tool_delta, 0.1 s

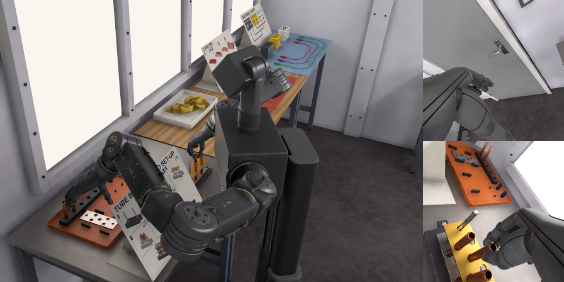R -23 1093 1614, -3 100 -1, -99 -3 -14, 6, tips 12 29 105, 20 47 106, 5 48 105, -9 37 47, -18 35 43. L -285 774 909, 0 100 0, 99 0 12, 81, tips 13 10 103, 18 -89 104, 3 -90 105, -11 -90 102, -24 -88 86. Base. Camera 2071, 2 53 85, 100 -4 0

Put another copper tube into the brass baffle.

R500500500500500500494t502511497i499493498m501496499r500500500l500500500 L500500500 B500500500
